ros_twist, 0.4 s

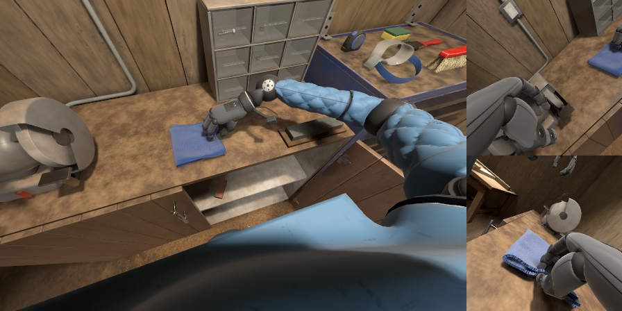R 486 -68 872, 2 39 -92, 2 92 39, 4, tips 17 40 121, 25 60 124, 6 61 124, -14 59 121. L 346 347 1135, -7 1 -100, -99 15 7, 34, tips 16 -22 123, 26 -72 125, 6 -72 124, -15 -73 121. Camera 146 -20 1284, 51 -16 -84, -31 -95 0

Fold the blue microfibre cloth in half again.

right_twist: {linear: {x: 0.000, y: 0.004, z: 0.015}, angular: {x: 0.00, y: 0.00, z: 0.00}}
right_gripper: {position: 0.000}
right_thumb: {thumb_x: 0.000, thumb_y: 0.000, thumb_z: 0.000}
right_index: {index_x: 0.000, index_y: 0.000, index_z: 0.000}
right_middle: {middle_x: 0.000, middle_y: 0.000, middle_z: 0.000}
right_ring: {ring_x: 0.000, ring_y: 0.000, ring_z: 0.000}
left_twist: {linear: {x: 0.000, y: 0.000, z: 0.000}, angular: {x: 0.00, y: 0.00, z: 0.00}}
left_gripper: {position: 0.034}
left_thumb: {thumb_x: 0.000, thumb_y: 0.000, thumb_z: 0.000}
left_index: {index_x: 0.000, index_y: 0.000, index_z: 0.000}
left_middle: {middle_x: 0.000, middle_y: 0.000, middle_z: 0.000}
left_ring: {ring_x: 0.000, ring_y: 0.000, ring_z: 0.000}
